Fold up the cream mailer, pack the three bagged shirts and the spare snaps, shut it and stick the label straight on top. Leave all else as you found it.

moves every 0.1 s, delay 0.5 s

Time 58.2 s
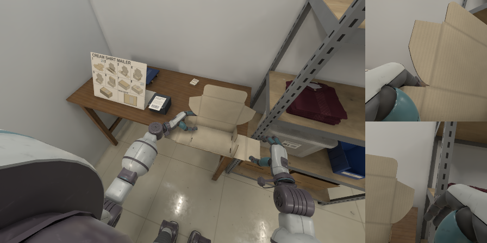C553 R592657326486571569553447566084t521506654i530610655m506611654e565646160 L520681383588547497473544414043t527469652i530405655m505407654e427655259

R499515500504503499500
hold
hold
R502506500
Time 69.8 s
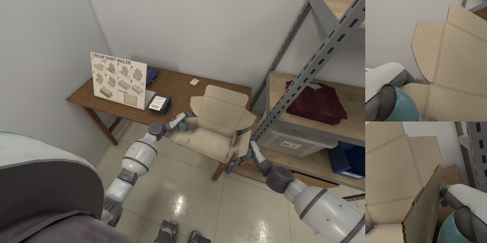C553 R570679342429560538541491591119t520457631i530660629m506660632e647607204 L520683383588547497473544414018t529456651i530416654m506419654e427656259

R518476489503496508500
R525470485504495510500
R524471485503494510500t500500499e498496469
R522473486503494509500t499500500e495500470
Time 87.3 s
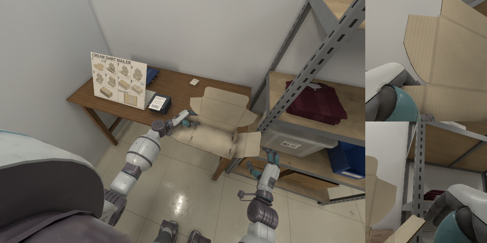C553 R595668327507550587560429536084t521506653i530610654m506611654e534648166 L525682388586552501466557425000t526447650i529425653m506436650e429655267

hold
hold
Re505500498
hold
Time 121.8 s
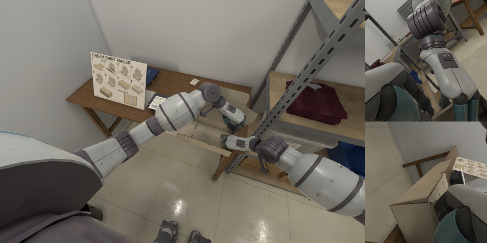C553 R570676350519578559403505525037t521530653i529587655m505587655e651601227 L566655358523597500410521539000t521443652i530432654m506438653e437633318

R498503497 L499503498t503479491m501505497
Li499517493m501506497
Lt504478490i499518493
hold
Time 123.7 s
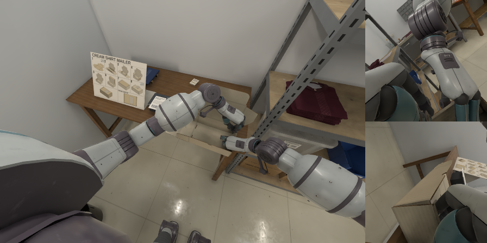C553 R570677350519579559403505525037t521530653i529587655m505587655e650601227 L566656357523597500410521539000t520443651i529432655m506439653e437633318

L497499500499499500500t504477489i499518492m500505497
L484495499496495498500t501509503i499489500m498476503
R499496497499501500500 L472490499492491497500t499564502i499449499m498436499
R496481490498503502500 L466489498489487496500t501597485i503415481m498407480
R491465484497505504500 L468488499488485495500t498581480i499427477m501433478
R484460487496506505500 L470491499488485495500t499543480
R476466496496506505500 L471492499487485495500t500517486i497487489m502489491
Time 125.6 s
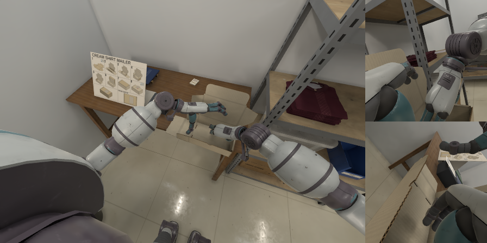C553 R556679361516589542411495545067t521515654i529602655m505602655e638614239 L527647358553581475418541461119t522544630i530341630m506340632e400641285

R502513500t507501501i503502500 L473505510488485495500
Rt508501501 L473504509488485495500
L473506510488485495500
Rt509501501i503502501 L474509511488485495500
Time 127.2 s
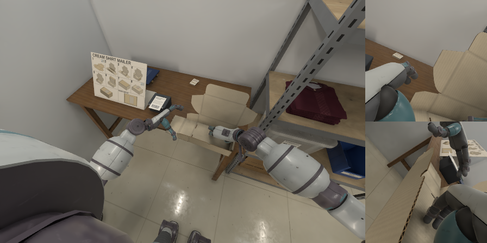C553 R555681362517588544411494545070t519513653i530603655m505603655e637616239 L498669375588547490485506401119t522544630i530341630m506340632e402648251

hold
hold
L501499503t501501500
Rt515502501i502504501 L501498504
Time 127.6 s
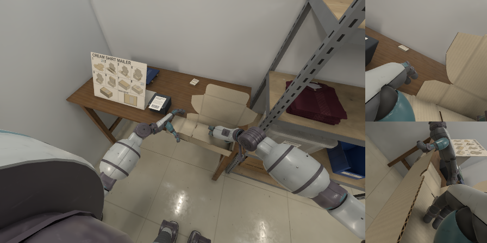C553 R555681362517588543411495545071t520512653i531603654m505603655e637616239 L501679378588547491486506401119t522544630i530341630m506340632e405650253

hold
hold
Ri501504501
Lt501500499
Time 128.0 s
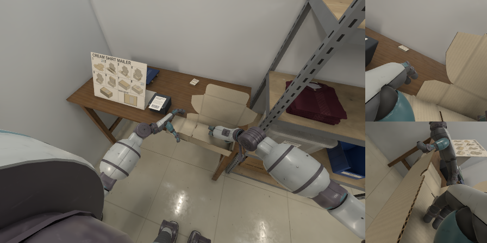C553 R555681362517588544411495545071t520512653i530603654m505603655e637616239 L501679378588547491487506401119t521544630i530341630m506340632e405650253

Rt515502500i501504500 L501501502
L504503505
Rt516502501 L508506509
Rt516502501i501505500 L508505513
L507503515499500501500
Rt516502500 L510501518t500499500
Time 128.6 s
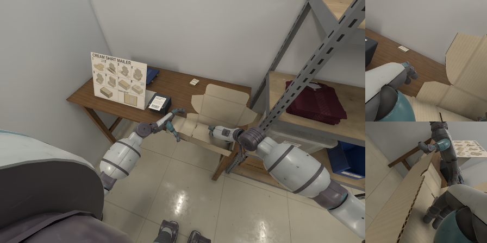C553 R555681362516588544410495544070t520512653i530603655m505603655e637615240 L501678378588547491486506401119t522545630i530341630m506340632e405650253

L516500521499500501500
Rt517502500 L522500519
Rt517502500 L526500515499500501500
L528501507t501501499
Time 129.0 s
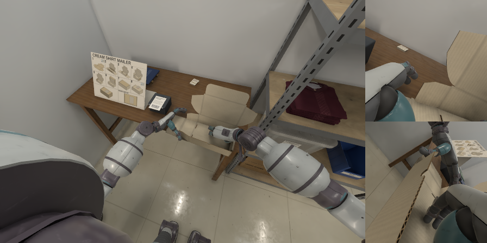C553 R555681362517588544410495544070t520513654i530603655m505603655e637615240 L505680383588547490486505401119t522545630i530341630m506340632e408651257

L528501502
L527502495499499500500
L526502490
L522501483500499500500
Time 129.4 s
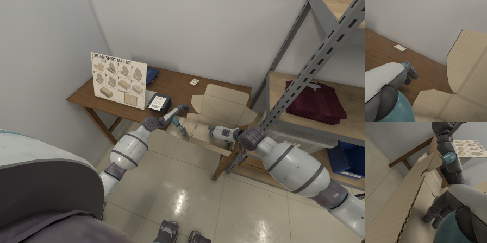C553 R555681362517588544410495544070t521513653i530604655m505603655e637615240 L514679389587548489486504401119t521544630i530341630m506340632e414651265

Rt517502500 L517501480
L510501485
L506502493500500500500
Rt518502500 Lt502501499
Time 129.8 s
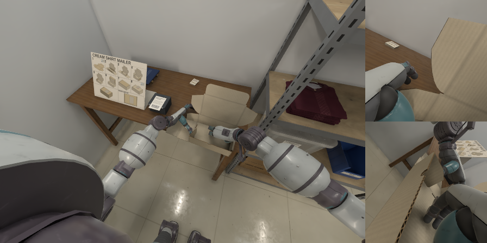C553 R555681362517588544410495544070t521512653i530604655m505603655e637615240 L523679387587548489486503401119t521545630i530341630m506340632e420653266

L502504502
L493505508m500500499
L483505515e492497511
L475504521e489495514
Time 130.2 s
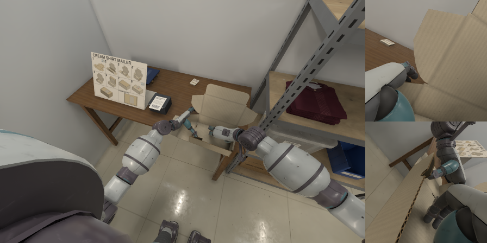C553 R556681362517588544410495544071t521512653i530603655m505603655e637615240 L527679382587548491487505401119t521544630i530341630m506340632e422654261

L474500521499501499500
L478499507499505499500t499501499
Ri501503500 L482502489500509500500
R500515498 L484504478501511500500t499500500m500500501
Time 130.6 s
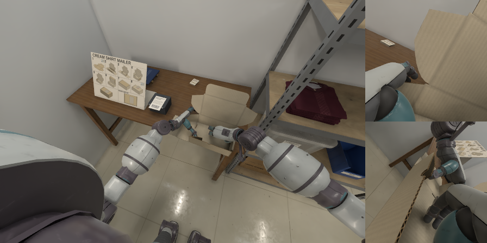C553 R555681362517588544410496544070t521513653i530604655m505603655e637615240 L522680385587548490487504401119t522544630i530341630m506340631e420654262

L485503476501512499500
L485502476500513499500
L486503476500513499500
L489502476500509499500
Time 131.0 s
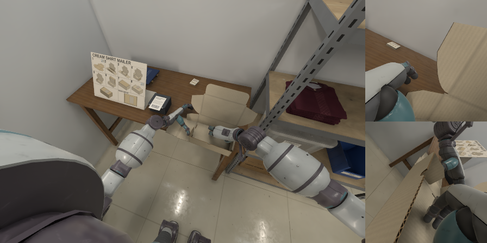C553 R556681362517588543410496544071t521512653i530604655m505603655e637615240 L514680385586548483478505403119t521545630i530341630m506340631e414651267

Rt517502500i501502500 L494501476501506499500
Rt516503500 L501500475501504499500
L507500476501503499500i500500501
L513501477500503500500
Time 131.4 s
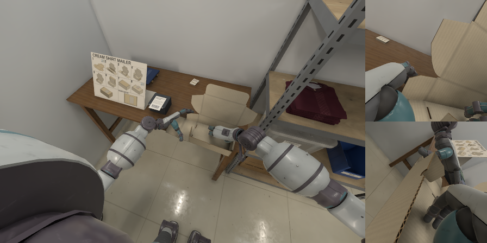C553 R556681362517588543410496544071t521512653i530604654m505603655e637615240 L508680374583547470462506408119t521545630i530341630m506340632e406649265

L517500480500504500500i501502502
L522500486
Rt515503500 L526501492500502500500
L528502499i502502502
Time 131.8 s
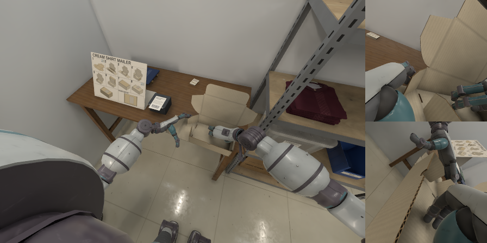C553 R555681362517588543410496544071t521512653i530604654m505603655e637615240 L509680364582547467458508409119t521545630i529338629m506340632e403648259

L526502505499501500500
L517502507i501501501
Ri501501501
Rt514503500 Li499500499
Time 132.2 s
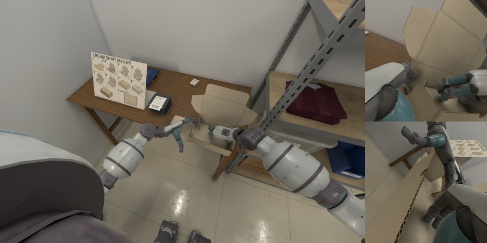C553 R556681362517588543410496544071t521512653i530604654m505603655e637615240 L516680358581547464456508411119t521545630i529340630m506340632e405649257

L499501501i499499499
L489501503m499499499
Rt514504501 L477501505500499500500
L469501506
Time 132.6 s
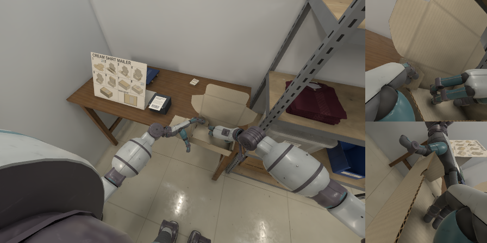C553 R555681362517588544410495544071t521512653i530604655m505603655e637615240 L523680359580547463455508411119t521545630i531341632m506340632e409651260

Rt514504501 L467500505500499500500i500499499
L464496510
Rt513504500i501502500 L464494513m501500500
L475496512
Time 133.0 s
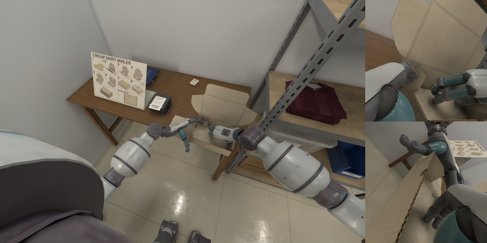C553 R555681362517588544410495544071t521512653i530604655m505603655e637615240 L517680360581547465456508411119t521544630i530341631m505339631e407650259

Rt513504500 L490499506
hold
Rt513505500
hold
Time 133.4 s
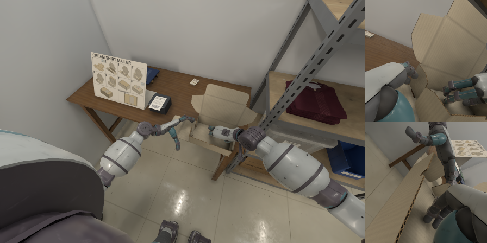C553 R555681362517588544410495544071t521512653i530604655m505603655e637615240 L503678364581547465457509410119t521544630i530340630m506339631e399647258

Ri501501500 L500502501
hold
L499503500
Rt512505501 L500503500
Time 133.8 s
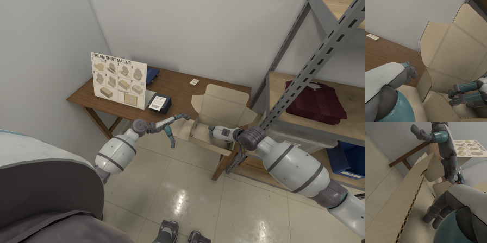C553 R555681362517588544410495544071t521512653i530604655m505603655e637615240 L502678364581547465456508410119t521544630i530340630m506339631e398646259

Ri501500500
hold
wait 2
Le487493507
Rt512505500 Le476486514
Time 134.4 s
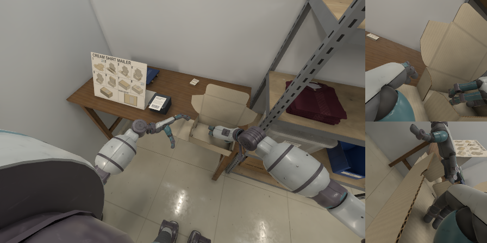C553 R555681362517588543411496544071t521512653i530604655m505603655e637615240 L501678364581547465456508410119t521544630i530340630m506339631e398646259

Le471482517
Le474482517
Ri501499501 Le475482518
Le477482519
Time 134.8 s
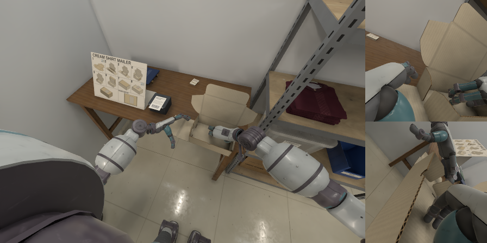C553 R555681362517588543411496545071t520513653i530604654m505603655e637616240 L502678364581547465456508410119t521544630i530340630m506339631e397645259

Le479481519
Le481481518
Le483482518
Le484482518
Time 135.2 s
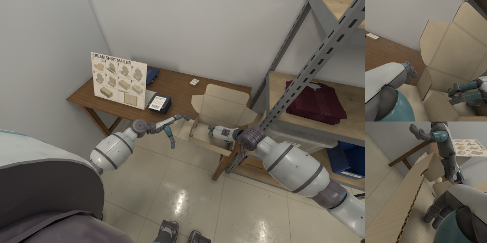C553 R555681362517588543411495545071t520512653i529604655m505603655e637615240 L502678364581547465456508410119t521544630i530340630m506339631e385638267

Le486483518
Ri502499500 Li500501501m500501501e488483517
L495501502502496501500t500496503i500504504m500504504e487485507
L488498505505490501500t500493507i500508507m500508507e484489492
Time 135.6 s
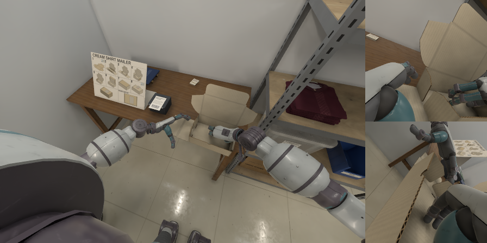C553 R555681362517588544411495545071t520512653i529604655m505603655e637615240 L502678364581547465456508410119t521544630i530340630m506339631e377630274

Rt512506500 L484498503508486502500t500490510i500510509m500510509e482491480
L485497501509483503500t500489508i500511509m500511509e482491478
L486493502510482503500t500489508i500511509m500511509
Ri502499500 L487495499510482503500t500491505i500511508m500511508
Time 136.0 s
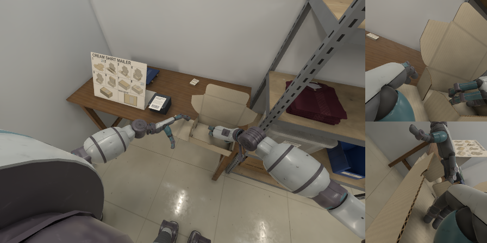C553 R555681362517588543411495545071t520512653i530604655m505603655e637615240 L501678365581548467458509410119t521544631i530341632m506341633e372623280

L487494498510483503500i500511508m500511508
L487493497510483503500t500497502i500511507m500511507e486485495
L487495497509483503500t500498502i500511506m500511505e492494488
L487496496509482503500t500496502i500511504m500511502e498504480
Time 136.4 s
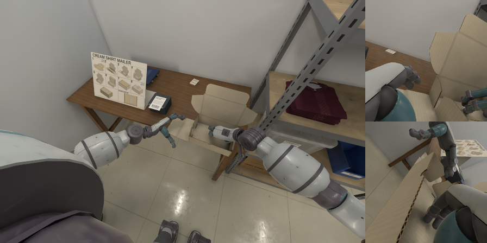C553 R555681362517588543411495545071t520512653i530604655m505603655e637615240 L495676366584554492478519404119t521531642i530354643m506354644e364619273

L489501497510482503500t500493503m500505501e505514475
L491506498510482503500t500491505i500503501m499503501
L496511499510483502500t500490505i500503500m499504500
L500515499510483503500t500489504m500504500
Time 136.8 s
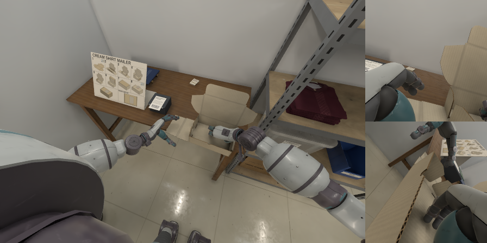C553 R556682362517589543411495545071t520512653i530604654m505603655e637615240 L489673366580557520500532405119t521524646i530368652m506368654e358613270

Ri501498500 L503519499510482503500t500496501i500502500m500501500
Rt513507501 L505520499510482503500t500485503i500510501m500506500
L506519502508486502500t500498500i500501500m500501500
L506518508t500491502i500504501m500503500
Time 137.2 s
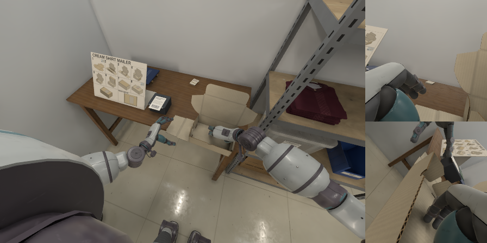C553 R555681362517588543411495545071t520512653i530604654m505603655e637616239 L484674366570555546521545413119t521515651i530376655m506375655e362620259

L508513519t500504499i500494499m500498500
Ri501497501 L513506530m500498500
L513499527i500496499
L507493515
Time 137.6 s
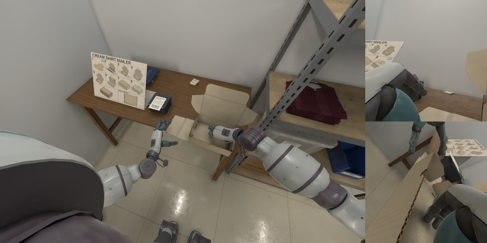C553 R555681362517588543411495545071t520513653i530604654m505603655e637616240 L484681366555550567538557427100t521502654i530383655m506380654e377634249

R501515498499500502500 L501484503
L500471500t501500500e489493501
Ri502498500 L505465500501501502500i500501500e489492504
L515466499503503505500t501492502i500505501m500502500
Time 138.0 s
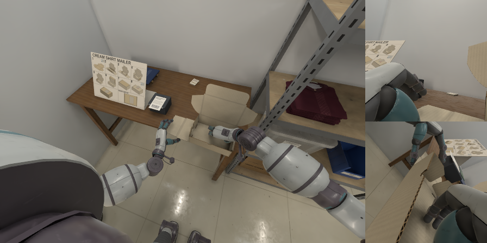C553 R555681362517589543411495545071t520512654i530603655m505603655e637616239 L488683375553549569539558429108t521506653i530378655m506378654e384639253

L525473498506506508500t501482503i500510502m500506500
L532482495507507510500t502471503i500517502m500510500
Rt512506500 L533490493508508511500t502476501i500514501
L531496493509509511500t503477499i500514500m500509500
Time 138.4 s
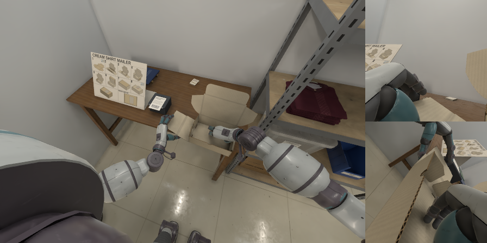C553 R556681362517589543411495545070t520513654i530604655m505603655e637616240 L490671375553550569537560429110t520509653i530379655m506378654e381637254

L524501494510509512500t502490498i500507499
L516501496510510512500t502486496i500512498m500510499
Rt512506500 L508501498507507509500t500508498i500503498m500513500
Ri502497500 Lt500517499i500497499m500507500
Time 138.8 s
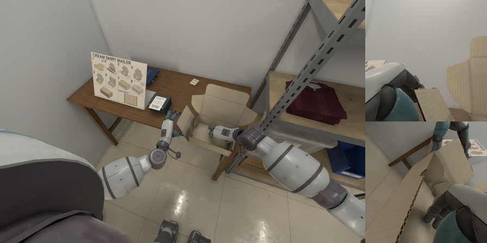C553 R555681362517589543411495545070t520513653i530604655m505603655e637615240 L502664373553550569520571433067t520480656i530396657m506388654e382637258

L502502500500501500500t500525500i500491500m500499501
L501501501t501524499i500490500m500492500
Rt512507500 Lt502519499i500492500m500493500
Ri501497500
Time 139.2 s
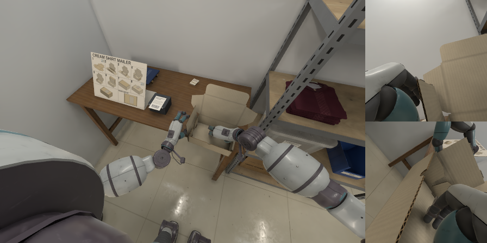C553 R555681362517589543411495545071t520512653i530604655m505603655e637615240 L507664371553550569502580441045t521468652i530407655m506399654e382636263

Lt503506500m500498500
Lt504502500
Lt504499500
Lt504497501
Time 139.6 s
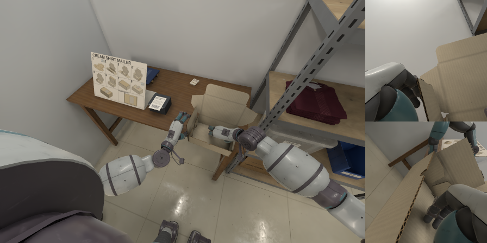C553 R555681362517589543411495545071t520512653i530604655m505603655e637615240 L507664371553549569502581441083t519498652i530394655m506395654e381636264

Lt504496501
Lt504495501
L501501501t504494500
Rt513508500 L503501500502502502500t503494500
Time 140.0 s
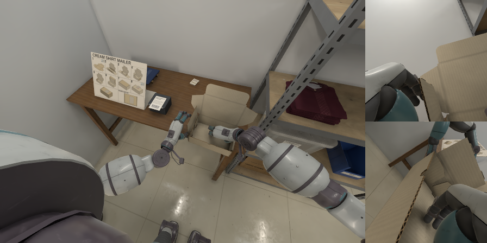C553 R555681362517589543411495545071t520512653i530604654m505603655e637615240 L507664371553549569501581441085t520499652i530394655m506393654e381636264

L506500498505505507500t503494500
L508499499507510510500t503497501i500498500m500498500
L509499501505514509500
Ri502496501 L508499504503517507500t502500501i500498500e482477533
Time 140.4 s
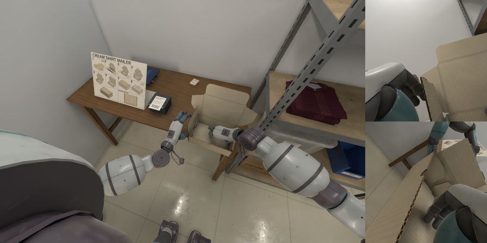C553 R555681362517589543411495545071t520512653i530604654m505603655e637615240 L508664371553549569501581441081t522494653i530393655m506393654e381636264

L507500504502518506500e482474537
L506500504503518506500t501499500e484472538
L506501502503518506500t501499500e487472539
L506502502504517507500t499498500i501501500m500501500e490473538
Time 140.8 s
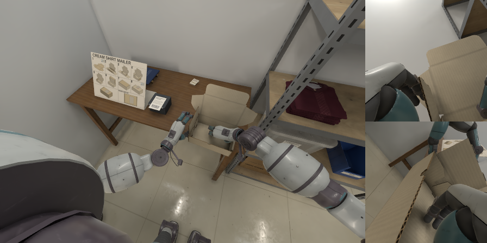C553 R555681362517589543411495545071t520512653i530604654m505603655e637615240 L511663370557551565482584450079t523492653i530392655m506392654e378632269

Ri502497500 L506504500506514509500t499494500i501504500m500503500e493476533
L507503500508512511500t500487500i500509500m500505500e496481526
L507503499509510513500t501480498i500515499m500507499e497485520
L507505498509510514500t501479498i500517499m500509499e499487518
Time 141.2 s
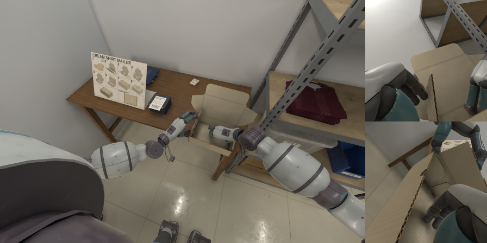C553 R556681362517589543411495545071t521512653i530603655m505603655e637615240 L513663370566553554466585459080t523492653i529391655m506392654e371621284

Ri501497500 L507504499509510514500t501488499i501510500m500506500e499486518
L508503500509509514500t502495500m500502500e500488516
L508505498509508514500t502503500i501498500m500498500
L509506498509506515500t502508500i501496500m500499500
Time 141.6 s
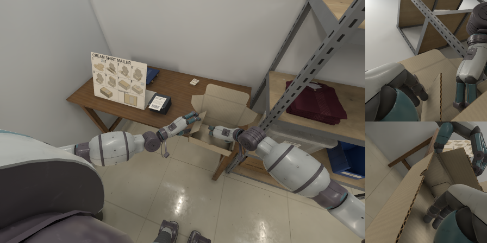C553 R555681362517589543411495545071t521512653i530603655m505603655e637615239 L515664369566557548447581475063t521481653i529398654m506397654e369613294

Ri502497500 L509506499508505516500t502510501i501494500m500498501
L508506500507505517500t501506501i501498501m500501501
Rt513509501 L506506501507505517500t501503501
L505507502507505517500t500499500i500501500m500503500
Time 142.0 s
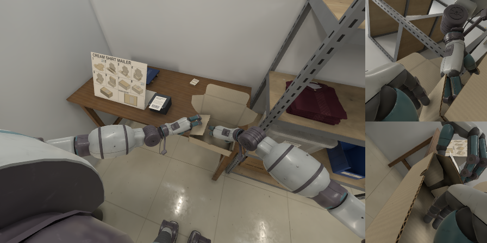C553 R556681362517589543411495545071t520512653i530603655m505603655e637615240 L517666369560563549430571493050t520474652i529406654m506402654e369609300

L504509503505504518500t500495500i500502500m500501500
L504510505503504519500t500492499i500504499m500501499
L503510505502504519500m500501499
Rt512508500 L502509505502505518500t500495500i500504500m500502500e513504513
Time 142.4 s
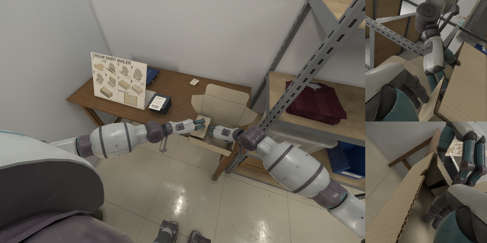C553 R555681362517589543411495545070t521513653i530604655m505603655e637615240 L520668368547571553414551508062t521483653i530401655m506402655e372615296

Rt512507500 L500509505502507517500i500503500m500502500e511497518
Ri501496500 L499509505502509515500t500497500i500503500m500503500e507489525
L498507506503512512500t500497500i500504500m500503500e503481529
L497507505502511509500t500497500i500504500m500503500
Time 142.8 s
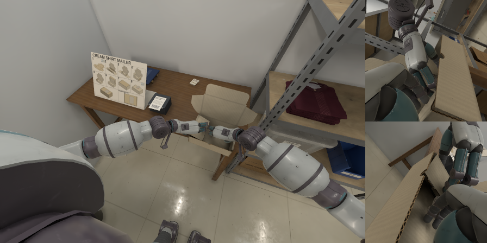C553 R555681362517589543411496545070t521513654i530604655m505603655e637616240 L520672369531578555405527516052t521476653i530404654m506403654e377620296

Lt500497500i501504500
Rt512506500i501495500 Lt500497500i501504500m500502500
Li500505500m500502500
Lt500497499m500503500
